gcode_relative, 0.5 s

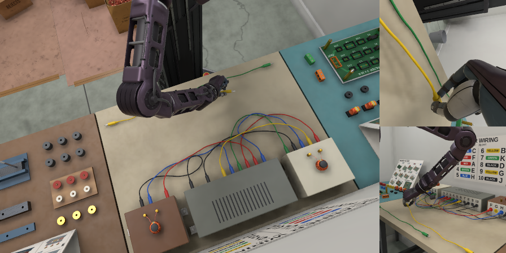R 267 -99 53, 41 46 -79, -74 67 0, 2, tips 13 29 104, 13 50 105, 6 37 56, -9 35 50, -18 34 45. Base. Camera 544 -514 965, -28 23 -93, 72 69 -5

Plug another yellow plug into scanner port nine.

G91 G1 X18.5 Y-55.3 Z4.2 A-0.1 B0.2 C-13.7 S0.0
